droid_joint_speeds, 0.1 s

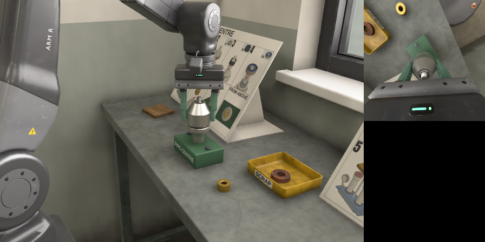R joints -18 28 89 0 63 -33, 516 80 111, 0 0 -100, -78 63 0, 58. Torso joints 380. Base. Camera 28 -523 425, 54 74 -39, 81 -59 0

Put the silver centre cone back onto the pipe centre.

[0.00, 0.00, 0.00, 0.00, 0.00, 0.00, 0.31, 0.000, 0.000, 0.000, 0.00]
